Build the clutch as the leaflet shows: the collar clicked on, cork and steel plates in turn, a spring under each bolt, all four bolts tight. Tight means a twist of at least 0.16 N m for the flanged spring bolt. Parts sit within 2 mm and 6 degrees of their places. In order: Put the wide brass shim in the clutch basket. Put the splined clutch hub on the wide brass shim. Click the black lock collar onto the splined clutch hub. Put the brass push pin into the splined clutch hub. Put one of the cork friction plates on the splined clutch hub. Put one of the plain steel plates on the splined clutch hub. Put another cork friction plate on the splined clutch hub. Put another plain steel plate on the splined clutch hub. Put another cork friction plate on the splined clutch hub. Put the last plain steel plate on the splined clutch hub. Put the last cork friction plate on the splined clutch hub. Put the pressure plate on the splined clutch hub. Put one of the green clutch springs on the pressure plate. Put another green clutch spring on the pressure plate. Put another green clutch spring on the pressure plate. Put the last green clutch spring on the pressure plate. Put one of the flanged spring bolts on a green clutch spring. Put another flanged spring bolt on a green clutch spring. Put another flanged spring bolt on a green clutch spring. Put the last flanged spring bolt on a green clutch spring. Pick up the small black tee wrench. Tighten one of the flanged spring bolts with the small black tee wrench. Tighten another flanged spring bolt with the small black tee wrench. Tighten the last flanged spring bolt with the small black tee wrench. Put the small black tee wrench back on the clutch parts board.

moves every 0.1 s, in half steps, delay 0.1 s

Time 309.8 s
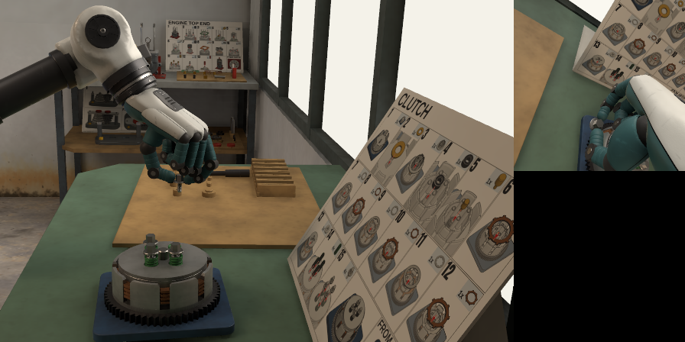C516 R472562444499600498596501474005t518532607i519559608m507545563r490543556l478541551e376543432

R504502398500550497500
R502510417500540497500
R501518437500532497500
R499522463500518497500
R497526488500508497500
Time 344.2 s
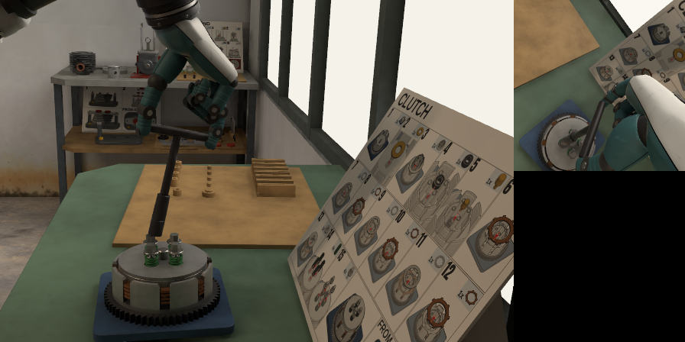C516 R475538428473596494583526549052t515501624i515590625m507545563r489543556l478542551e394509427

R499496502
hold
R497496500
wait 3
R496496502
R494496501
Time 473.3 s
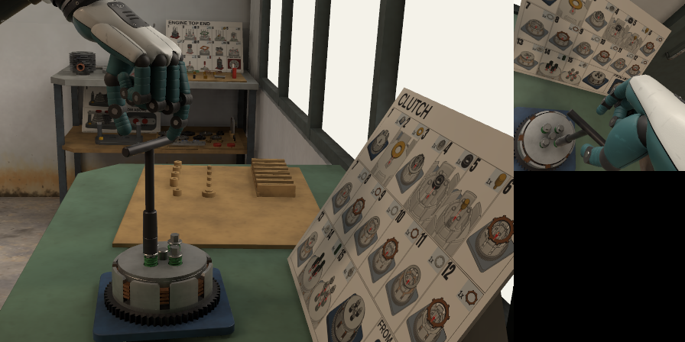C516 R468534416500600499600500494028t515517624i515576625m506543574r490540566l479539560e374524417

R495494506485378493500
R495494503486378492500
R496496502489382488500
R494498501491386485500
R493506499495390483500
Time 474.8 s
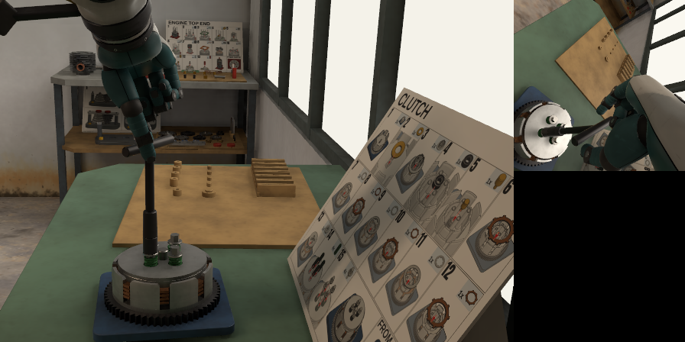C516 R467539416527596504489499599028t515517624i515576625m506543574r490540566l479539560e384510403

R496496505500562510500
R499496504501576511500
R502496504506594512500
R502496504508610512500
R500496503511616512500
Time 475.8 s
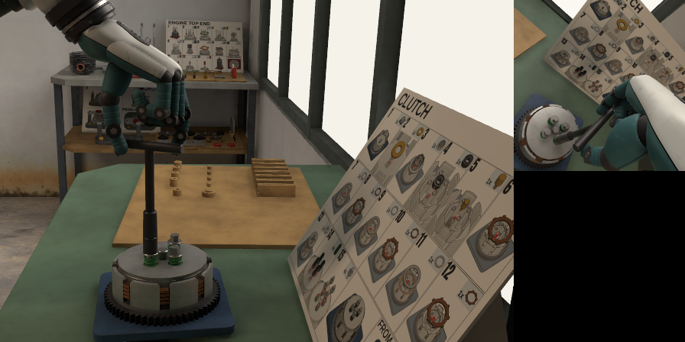C516 R467539416501600501600499493028t515517624i515576625m506543574r490540566l479539560e371526422

R494498501516626492500
R496498502514626488500
R495498503511626486500
R493498505508624483500
R492498507504622482500
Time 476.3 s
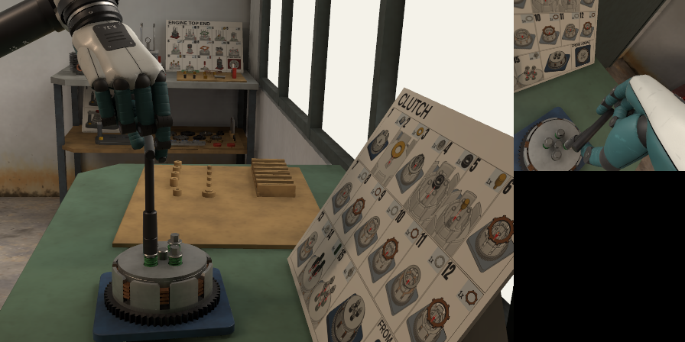C516 R467539416517598507538500408028t515517624i515576625m506543574r490540566l479539560e377524442

R495496506500594487500
R498490503497510500500
R498484499498432512500
R498482496496390518500
R501478498493378518500
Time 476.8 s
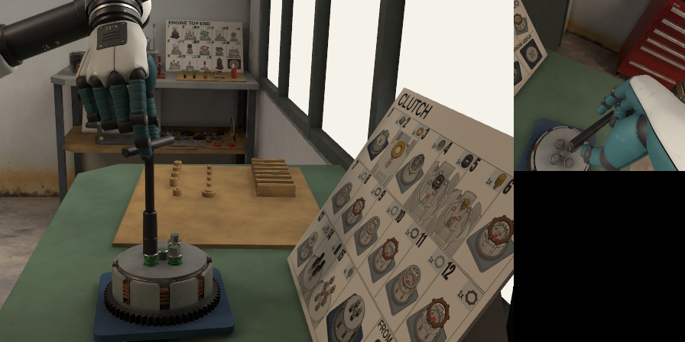C516 R467538416520598504522500402028t515517624i515576625m506543574r490540566l479539560e377524441

R502480501488376516500
R503480505484376513500
R502484507483376509500
R501488506482374506500
R498492506480374502500
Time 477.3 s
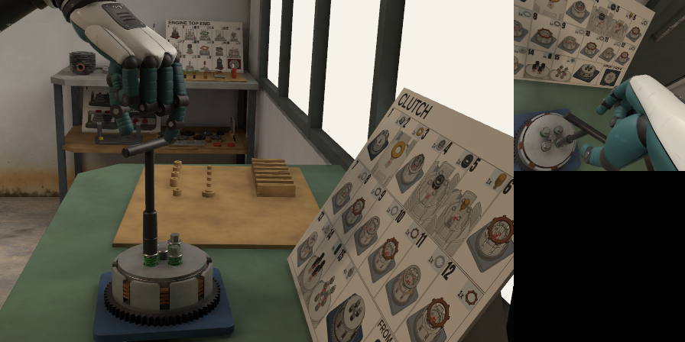C516 R467534416501600502597499475028t515517624i515576625m506543574r490540566l479539560e374525421

R496494505481374498500
R495496506484378495500
R495496503486382492500
R495496503489384488500
R494496501491386485500
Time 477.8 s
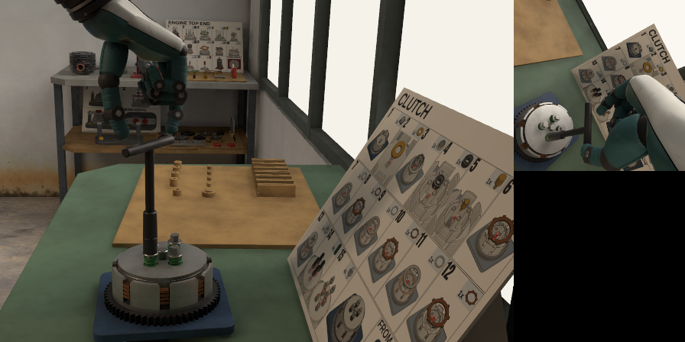C516 R467534416510599489567501574028t515517624i515576625m506543574r490540566l479539560e377516404

R494510498497388485500
R495528496500392484500
R496532499500428490500
R498518503502508501500
R498504506500576513500
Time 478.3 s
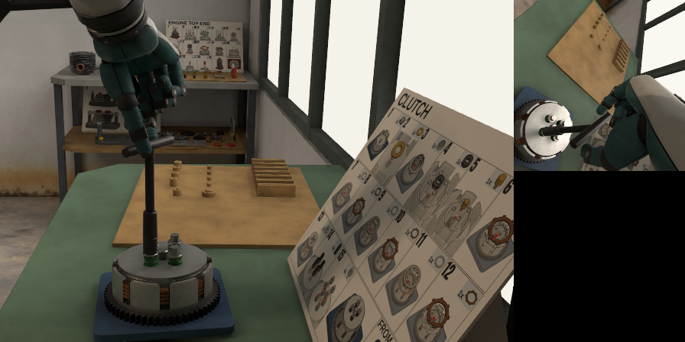C516 R467539416526596501493500600028t515517624i515576625m506543574r490540566l479539560e383511403

R498496506505608517500
R501494506509614515500
R503496502510616513500
R503496502514618511500
R503496502517622508500
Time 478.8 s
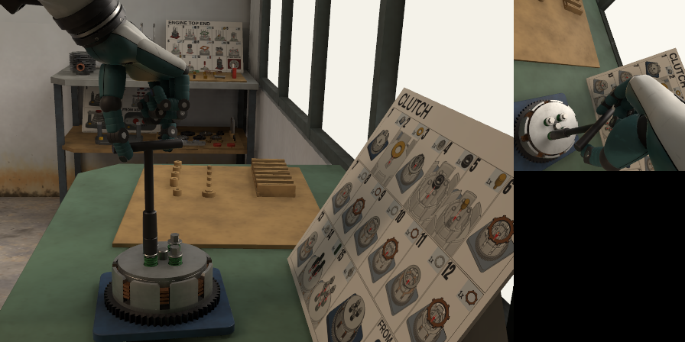C516 R467539416507599491577500564028t515517624i515576625m506543574r490540566l479539560e373521408

R502496501516624505500
R498496499517624501500
R498496499518626497500
R496498499518626494500
R494496501516626490500
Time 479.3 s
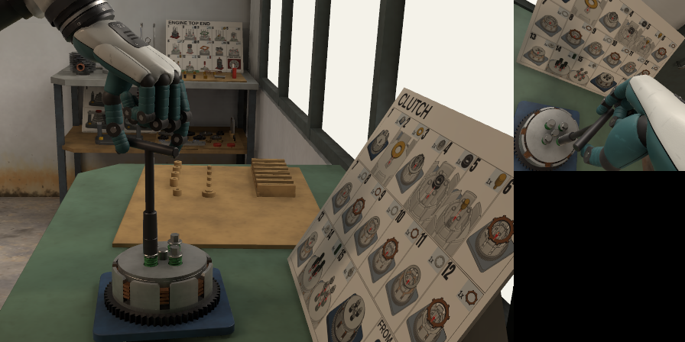C516 R467539416503600506592500460028t515517624i515576625m506543574r490540566l479539560e372527428

R493498502513626487500
R495498503510626485500
R493498505504624482500
R495496506501620483500
R496492505499554492500
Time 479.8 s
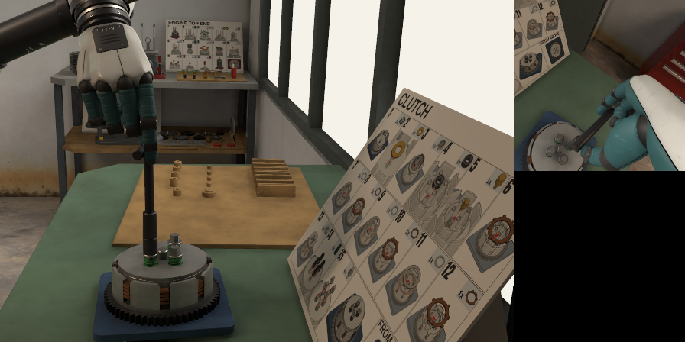C516 R467539416523597501506500400028t515517624i515576625m506543574r490540566l479539560e381521445

R499486502498466506500
R498484496498404516500
R498478496493382518500
R501478498489376517500
R505480504486376514500
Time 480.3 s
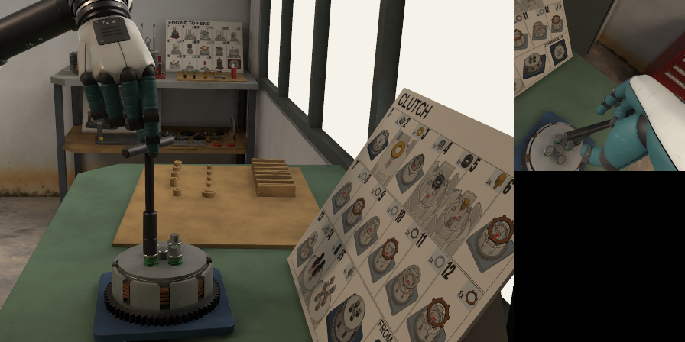C516 R467536416513599507552499415028t515517624i515576625m506543574r490540566l479539560e375526436

R503482505484376513500
R502484507483374509500
R499490507482374503500
R497494508480376499500
R493496505481376495500
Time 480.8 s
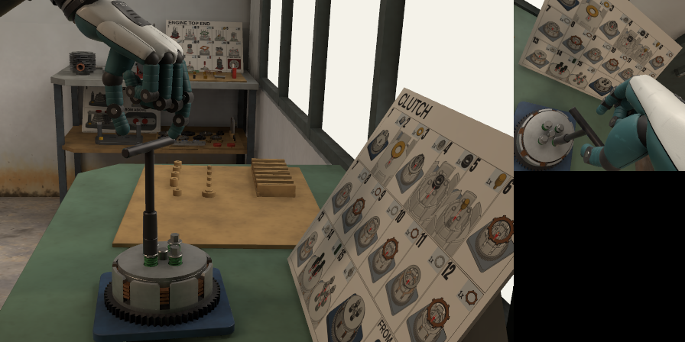C516 R467534416500600497600500509028t515517624i515576625m506543574r490540566l479539560e374523415

R495494503486380492500
R495496503487380490500
R494496501490384487500
R494502501494386485500
R494518498497390485500
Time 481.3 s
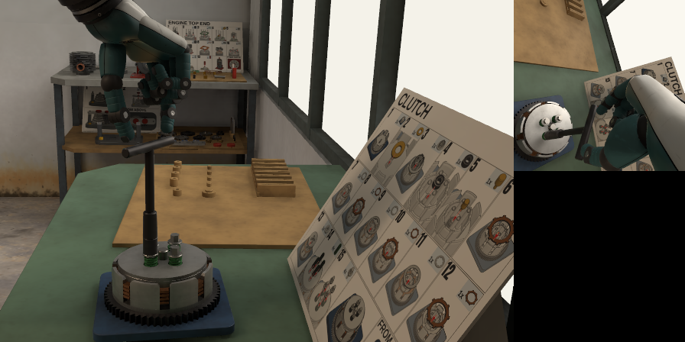C516 R467534416517598491542501591028t515517624i515576625m506543574r490540566l479539560e379513402

R495532496498400486500
R497526500501464496500
R501510506502548507500
R498500506503600515500
R499494504506614515500
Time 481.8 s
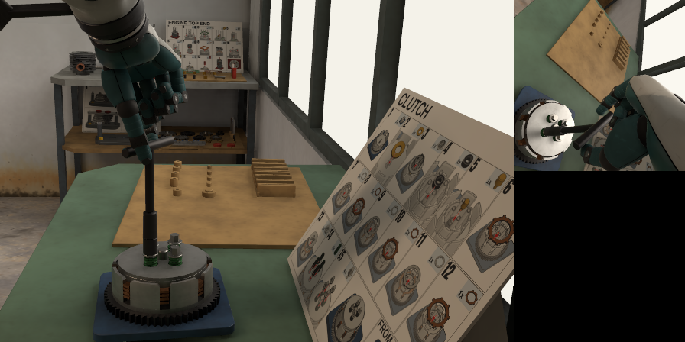C516 R467540416522597496517500599028t515517624i515576625m506543574r490540566l479539560e379514402

R502494504509616515500
R505496504513616513500
R503496502515620510500
R502496501518624507500
R500496500518626504500
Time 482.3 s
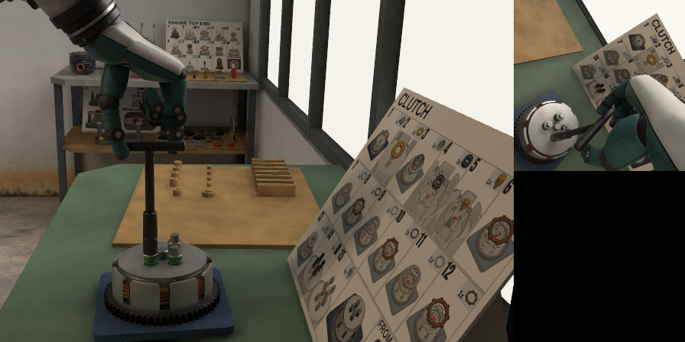C516 R467539416502600495593500536028t515517624i515576625m506543574r490540566l479539560e372524413

R498496499518624499500
R496496499517624495500
R496496499515626491500
R494496501513626487500
R495496503510626485500
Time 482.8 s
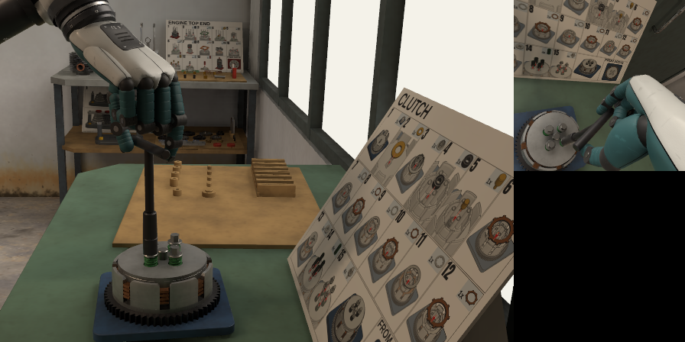C516 R467539416508599508574500433028t515517624i515576625m506543574r490540566l479539560e374527435

R495496503507608485500
R496496505503564490500
R496496502
hold
hold
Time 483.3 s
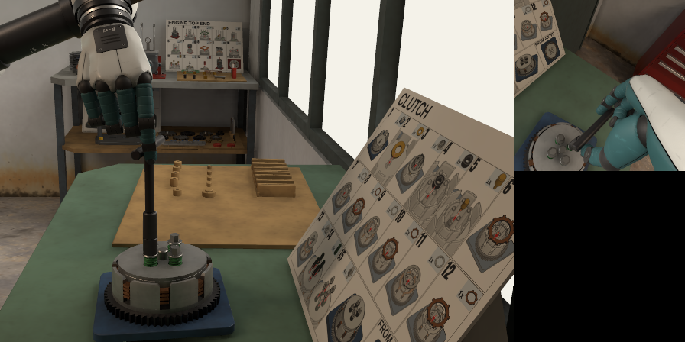C516 R467539416520598504522500402028t515517624i515576625m506543574r490540566l479539560e378524443

R496496505499546494500
R497498508500588487500
R498496509500574487500
R498496503499534494500
hold
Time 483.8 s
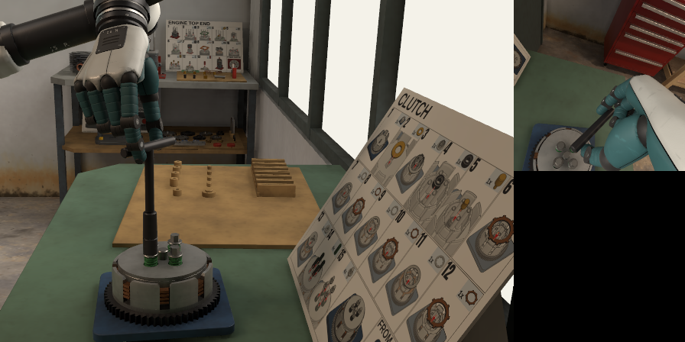C516 R467539416527596494479500402028t515517624i515576625m506543574r490540566l479539560e384519447

Ri499500500
hold
R498496503
R499496504500498500500
R499494502500480503500
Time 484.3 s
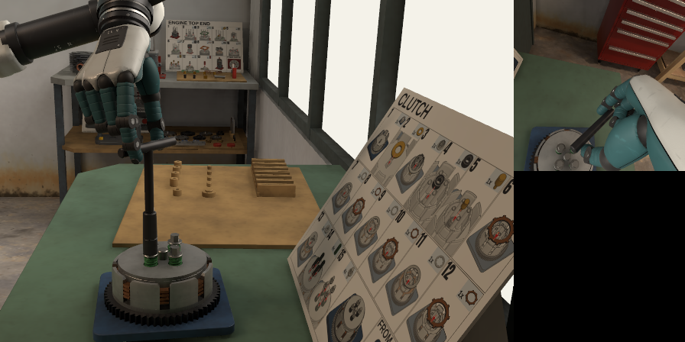C516 R467539416526596494478500402028t515517624i514577625m506543574r490540566l479539560e384519447

R499492502499456507500
R498490499500440510500i501500500
R498488499500434510500
R500484497498418512500
R503482500493396515500
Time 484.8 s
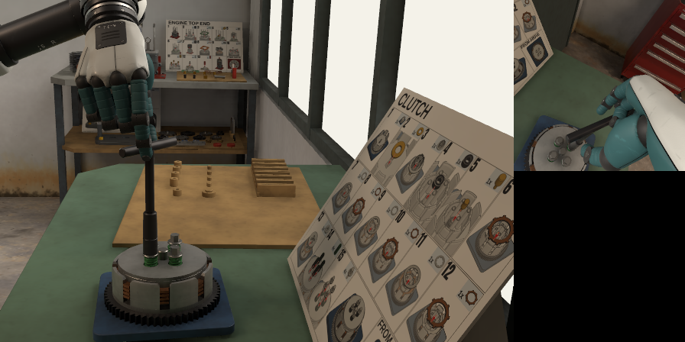C516 R467538416519598505522500403028t515517624i515577625m506543574r490540566l479539560e378524442

R503480500489380514500
R502480501484376513500
R499482504483374509500
R499486507482374506500
R498492506480376502500
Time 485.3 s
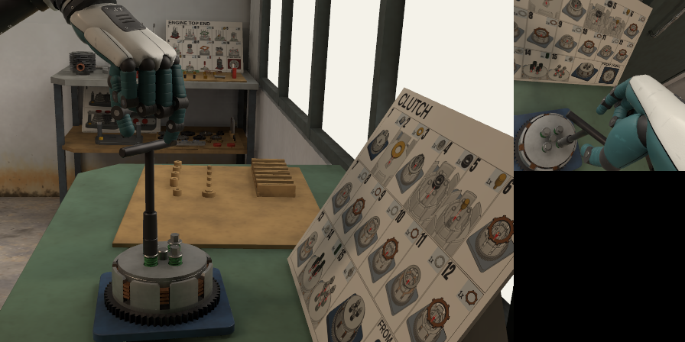C516 R467534416501600503596500472028t515517624i515577626m506543574r490540566l479539560e374525422

R496494505481376498500
R496496505484376495500
R495496503486380492500
R493496502489384488500
R493496499491384485500
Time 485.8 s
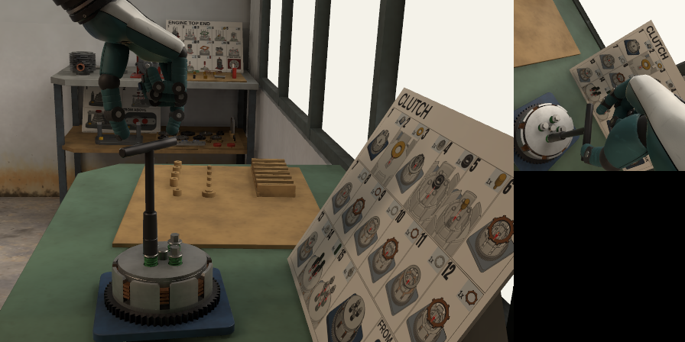C516 R467534417509599490570500572028t515517624i515577626m506543574r490540566l479539560e376517404

R494506498495388483500
R495524496498392483500
R497532498500416487500
R498520503501490498500
R498506506501566511500
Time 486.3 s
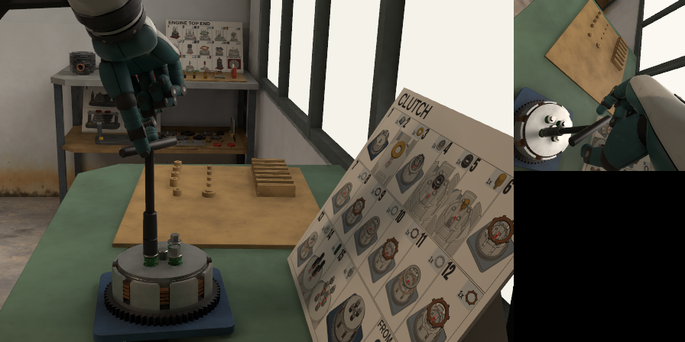C516 R467539416526596503492500600028t515517624i515577626m506543574r490540566l479539560e383510403

R499498504502604517500
R501494506505612517500
R502496504510616513500
R503496502513618513500
R504496501515620510500
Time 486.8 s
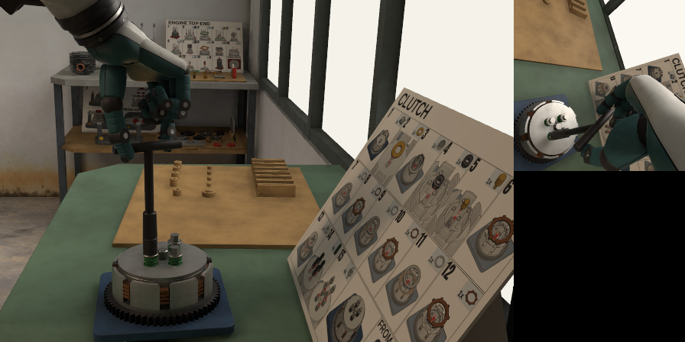C516 R467539416508599492574500567028t515517624i515577626m506543574r490540566l479539560e373521407

R503496500516624505500
R498498499519626502500
R497496500518626499500
R496496499517626495500
R494496501515624491500
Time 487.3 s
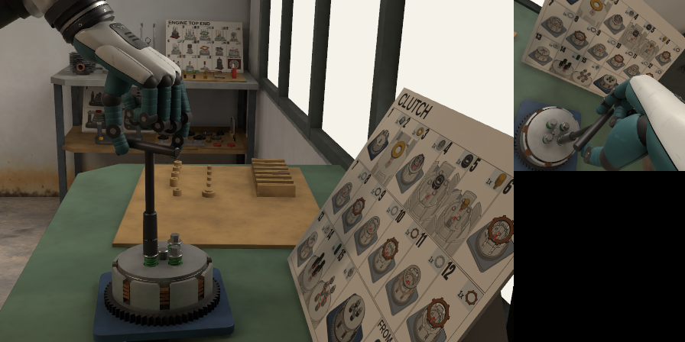C516 R467539416502600506594500465028t515517624i515577626m506543574r490540566l479539560e372527427

R494498501513626487500
R495498503510626485500
R493498505505624484500i499500500
R494498508501622483500
R496492505i499499500
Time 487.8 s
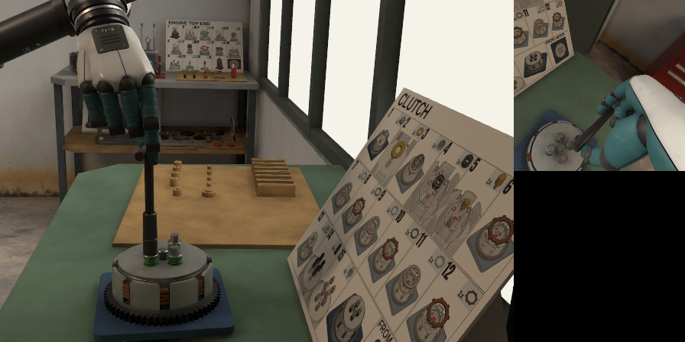C516 R467540416522597503511500401028t515517624i515577626m506543574r490540566l479539560e380522445

R499486502499482504500
R500484497499414514500
R498480496493384518500
R500478500490378515500
R503480502488376516500i501500500
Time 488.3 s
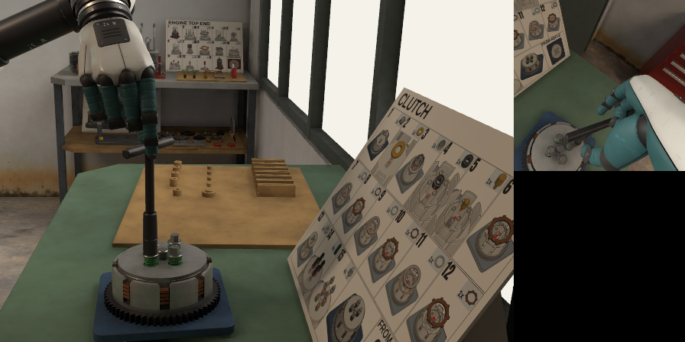C516 R467537416514599507549500413028t515517624i514576626m506543574r490540566l479539560e376526437

R503482505484376513500
R502484507483374509500
R499488507482374503500
R498492506483374499500
R496496505482374496500
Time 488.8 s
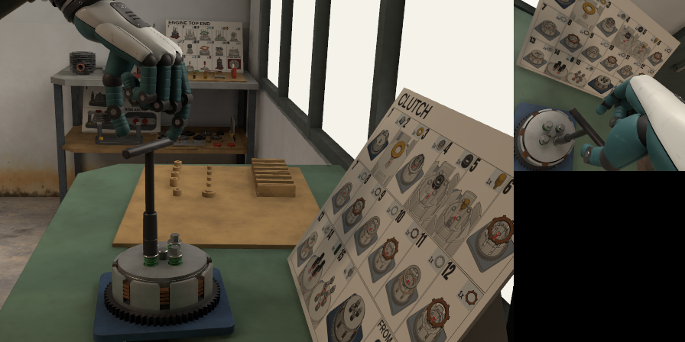C516 R467534416500600498600500505028t515517624i515576626m506543574r490540566l479539560e374523415

R495496503483378492500
R495496503486382489500
R493496502490386487500
R494500501494386485500
R494514498497390485500
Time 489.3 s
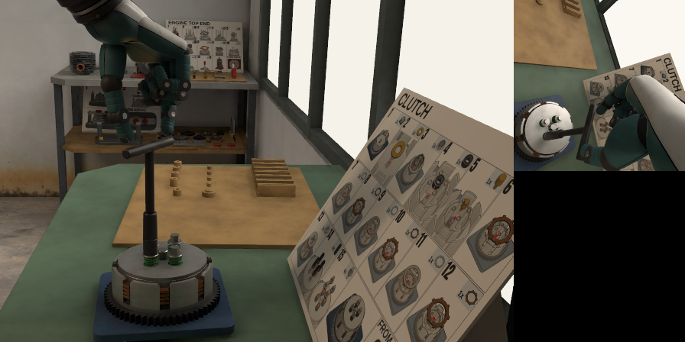C516 R467534416516598491544501590028t515517624i515576626m506543574r490540566l479539560e379514402

R495530496500396484500
R497528500501450493500
R499514504501532506500
R499502504502592514500
R498496503505610517500
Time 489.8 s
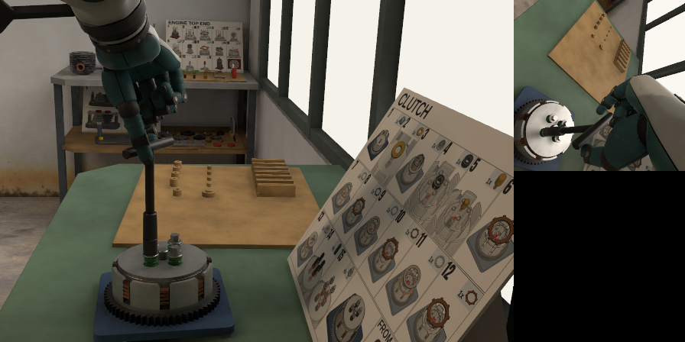C516 R467540416523597497513500599028t515517624i515576626m506543574r490540566l479539560e379514402

R499494504509614515500
R503494505513616513500
R505496504514620511500
R504496501517622508500
R500496500518624504500
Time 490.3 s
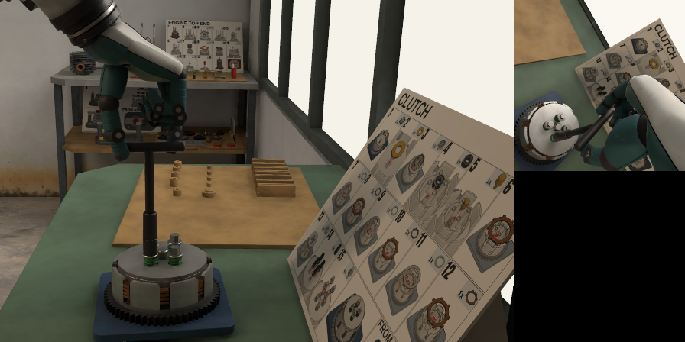C516 R467539416503600494591500540028t515517624i516576626m506543574r490540566l479539560e372523412

R498496499517626501500
R496496499518626497500
R496496499516626492500
R494498501514626488500
R495498503511624486500i499500500
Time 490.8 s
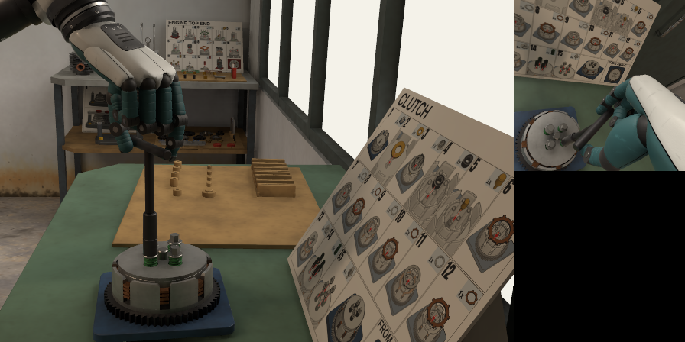C516 R467539416507599509577500436028t515517624i516576626m506543574r490540566l479539560e373527434

R493498505508624483500
R493496505504624482500
R495496506501608486500
R498490503500530497500
R498484499498444509500
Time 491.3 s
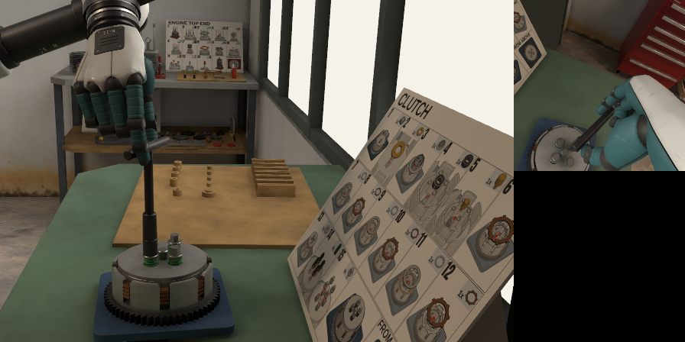C516 R467540417526597498489500401028t515517624i515577626m506543574r490540566l479539560e382521446

R498482496496394518500
R500478497492378517500
R503478500488376516500
R505480504484374513500
R503484505484374510500
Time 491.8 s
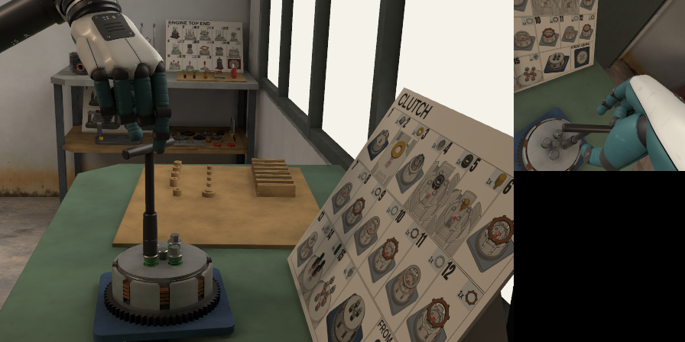C516 R467536416507599507575500433028t515517624i515577626m506543574r490540566l479539560e375526431

R499488507482374506500
R498490506480376502500
R496492505481376498500
R496494505484378495500
R495496503485380490500
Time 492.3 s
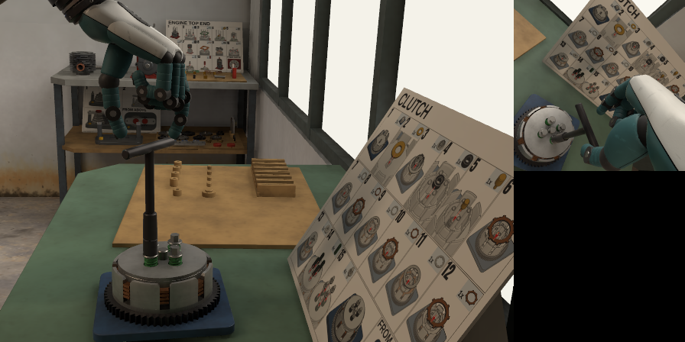C516 R467534416503600493593500537028t515517624i515577626m506543574r490540566l479539560e374521409

R495498503489384488500
R493498502491384485500
R494496501497408488500
R497494500499454494500
hold
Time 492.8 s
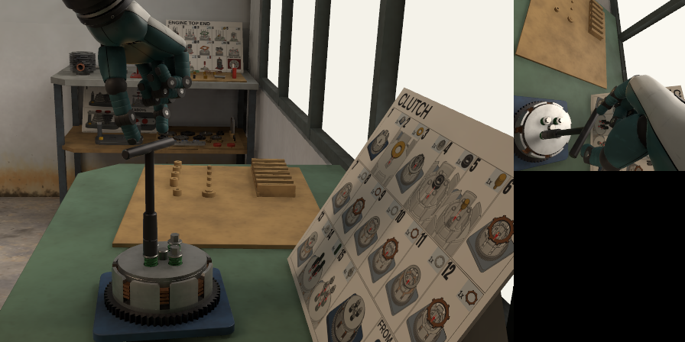C516 R467534416520598494527500596028t515517624i515577626m506543574r490540566l479539560e380512401

R498496503500498500500
hold
hold
R496516499499460494500
R495534496499420489500
